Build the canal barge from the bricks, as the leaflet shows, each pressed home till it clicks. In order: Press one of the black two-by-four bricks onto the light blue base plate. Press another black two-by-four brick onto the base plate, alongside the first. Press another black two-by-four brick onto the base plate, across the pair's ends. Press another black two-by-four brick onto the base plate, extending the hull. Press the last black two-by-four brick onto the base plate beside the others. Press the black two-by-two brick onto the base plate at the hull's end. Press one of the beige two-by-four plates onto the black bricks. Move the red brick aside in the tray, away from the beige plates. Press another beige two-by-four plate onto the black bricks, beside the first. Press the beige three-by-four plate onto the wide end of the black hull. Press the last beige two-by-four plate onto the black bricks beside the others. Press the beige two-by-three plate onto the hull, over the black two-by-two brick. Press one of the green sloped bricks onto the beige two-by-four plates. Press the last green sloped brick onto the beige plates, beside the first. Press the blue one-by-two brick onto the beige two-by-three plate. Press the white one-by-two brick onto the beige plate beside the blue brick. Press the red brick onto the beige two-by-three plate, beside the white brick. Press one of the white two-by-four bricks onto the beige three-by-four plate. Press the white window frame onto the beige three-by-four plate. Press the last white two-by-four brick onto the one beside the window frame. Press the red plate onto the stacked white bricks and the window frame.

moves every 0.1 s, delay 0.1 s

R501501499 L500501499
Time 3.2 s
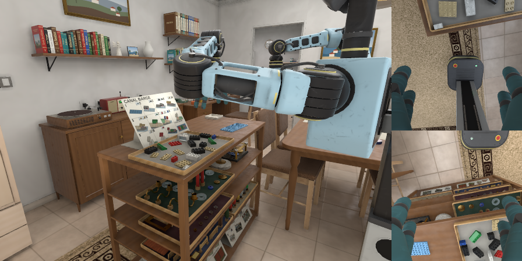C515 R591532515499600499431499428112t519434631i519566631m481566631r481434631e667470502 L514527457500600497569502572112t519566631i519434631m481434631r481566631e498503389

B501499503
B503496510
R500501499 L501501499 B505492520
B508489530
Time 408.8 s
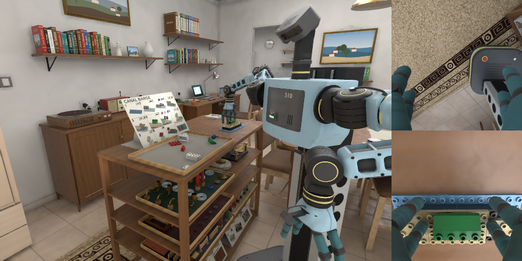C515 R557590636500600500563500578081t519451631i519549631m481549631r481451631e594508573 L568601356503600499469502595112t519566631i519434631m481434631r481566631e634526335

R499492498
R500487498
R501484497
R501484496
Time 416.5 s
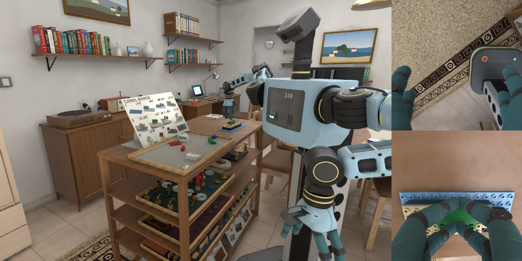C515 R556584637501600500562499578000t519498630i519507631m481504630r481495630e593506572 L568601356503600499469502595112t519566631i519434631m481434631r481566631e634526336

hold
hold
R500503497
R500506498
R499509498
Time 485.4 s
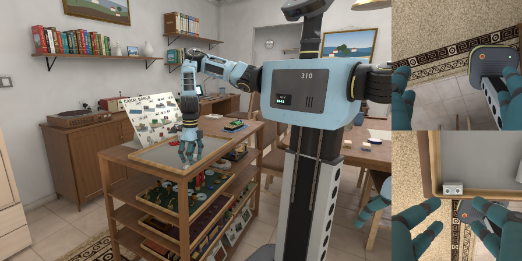C515 R493586458501600499551500586038t518473631i519527631m481527631r481473631e494490519 L609583350504600500436502577112t519566631i519434631m481434631r481566631e677510353

hold
hold
R499502497 L499502498
R497502497
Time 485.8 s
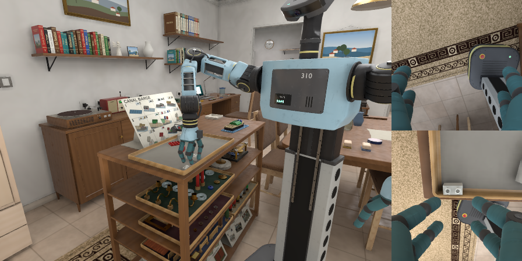C515 R493586458501600499551500586038t518473631i519527631m481527631r481473631e494489519 L609583350503600500436502577112t519566631i519434631m481434631r481566631e677510353

R496502497
R494506497
R494510497501500501500
R495513497
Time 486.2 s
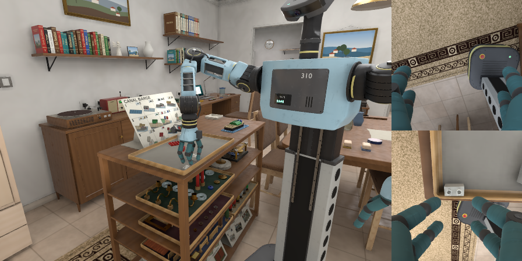C515 R492587458501600499551500586038t518473631i519527631m481527631r481473631e494490519 L609583350503600500436502577112t519566631i519434631m481434631r481566631e677510353

R497515498
R498515498
R499516498501500500500
R498513498
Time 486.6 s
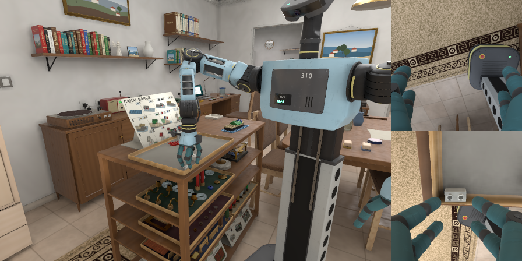C515 R492591458501600500551500586038t518473631i519527631m481527631r481473631e493490516 L609583349503600500436502577112t519566631i519434631m481434631r481566631e677510353

R498511498
R498507498
hold
hold
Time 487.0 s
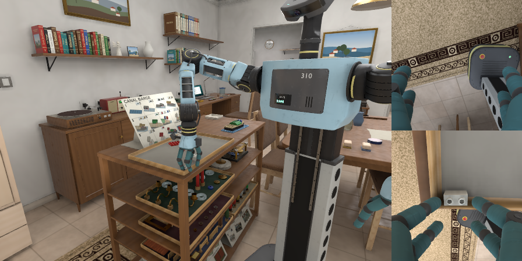C515 R492594458500600501550499586038t519473631i519527631m481527631r481473631e492491514 L609583350503600500436502577112t519566631i519434631m481434631r481566631e677510353

hold
R498502500
R498502502
R498503503
R499503504
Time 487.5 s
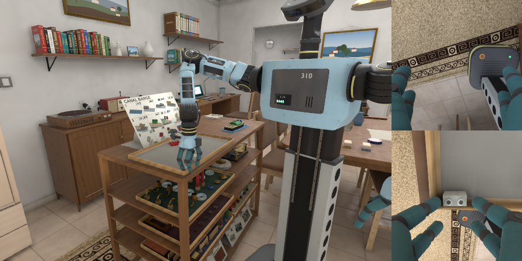C515 R491594458500600500551499586038t518473631i519527631m481527631r481473631e492491514 L609583349503600500436502577112t519566631i519434631m481434631r481566631e677510353

R500502504
R501502505
R502502505
R502502505
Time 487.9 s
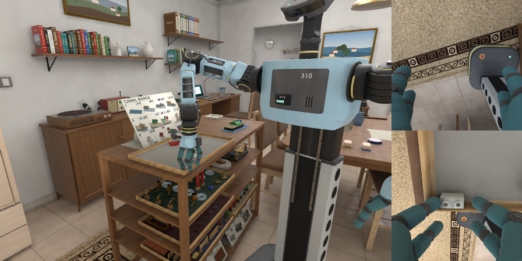C515 R492594460501600500551499586038t518473631i519527631m481527631r481473631e493492516 L609583350503600500436502577112t519566631i519434631m481434631r481566631e677510353

R502503506
R502503505
R501503504501501501500
R500502502
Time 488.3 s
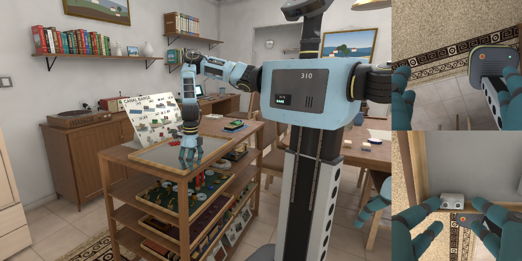C515 R493594462500600500551499586038t518473631i519527631m481527631r481473631e493492519 L609583350503600500436502577112t519566631i519434631m481434631r481566631e677510353

hold
hold
Rt500501500
hold
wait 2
